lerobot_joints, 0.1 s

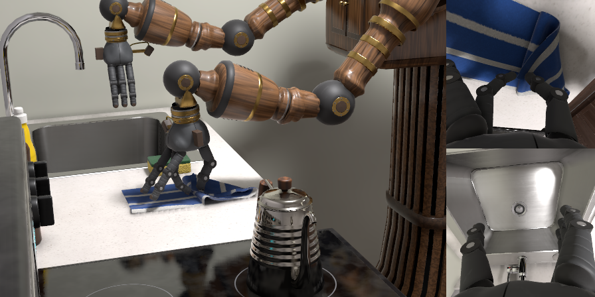R joints 52 0 61 0 -112 -90, 699 -236 130, 0 0 -100, 0 100 0, 126, tips 0 -75 145, 23 74 147, 0 74 147, -23 74 147. L joints 35 2 74 3 -113 15, 617 253 31, -7 -2 -100, -96 -26 7, 14, tips 0 17 145, 23 -103 129, 0 -15 147, -23 -102 129. Torso joints 857. Camera 938 1718 570, -25 -92 -29, -96 27 -3
{"right_j1.pos": 51.7, "right_j2.pos": 0.0, "right_j3.pos": 60.8, "right_j4.pos": 0.0, "right_j5.pos": -112.5, "right_j6.pos": -90.0, "right_grip.pos": 100, "right_thumb_x.pos": 0.0, "right_thumb_y.pos": -75.3, "right_thumb_z.pos": 145.1, "right_index_x.pos": 23.0, "right_index_y.pos": 73.6, "right_index_z.pos": 146.7, "right_middle_x.pos": 0.0, "right_middle_y.pos": 73.6, "right_middle_z.pos": 146.7, "right_ring_x.pos": -23.0, "right_ring_y.pos": 73.6, "right_ring_z.pos": 146.7, "left_j1.pos": 34.5, "left_j2.pos": 2.4, "left_j3.pos": 74.5, "left_j4.pos": 3.2, "left_j5.pos": -112.8, "left_j6.pos": 14.7, "left_grip.pos": 11, "left_thumb_x.pos": 0.0, "left_thumb_y.pos": 16.6, "left_thumb_z.pos": 145.4, "left_index_x.pos": 23.0, "left_index_y.pos": -102.7, "left_index_z.pos": 129.2, "left_middle_x.pos": 0.0, "left_middle_y.pos": -15.2, "left_middle_z.pos": 146.8, "left_ring_x.pos": -23.0, "left_ring_y.pos": -102.4, "left_ring_z.pos": 129.2, "t1.pos": 857.0}

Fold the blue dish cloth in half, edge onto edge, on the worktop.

{"right_j1.pos": 51.8, "right_j2.pos": 0.0, "right_j3.pos": 60.7, "right_j4.pos": 0.0, "right_j5.pos": -112.5, "right_j6.pos": -90.0, "right_grip.pos": 100, "right_thumb_x.pos": 0.0, "right_thumb_y.pos": -75.3, "right_thumb_z.pos": 145.1, "right_index_x.pos": 23.0, "right_index_y.pos": 73.6, "right_index_z.pos": 146.8, "right_middle_x.pos": 0.0, "right_middle_y.pos": 73.6, "right_middle_z.pos": 146.8, "right_ring_x.pos": -23.0, "right_ring_y.pos": 73.6, "right_ring_z.pos": 146.8, "left_j1.pos": 34.0, "left_j2.pos": 2.4, "left_j3.pos": 75.5, "left_j4.pos": 3.2, "left_j5.pos": -113.2, "left_j6.pos": 14.8, "left_grip.pos": 3, "left_thumb_x.pos": 0.0, "left_thumb_y.pos": 10.6, "left_thumb_z.pos": 145.4, "left_index_x.pos": 23.0, "left_index_y.pos": -102.2, "left_index_z.pos": 129.4, "left_middle_x.pos": 0.0, "left_middle_y.pos": -10.1, "left_middle_z.pos": 146.8, "left_ring_x.pos": -23.0, "left_ring_y.pos": -102.3, "left_ring_z.pos": 128.9, "t1.pos": 857.0}
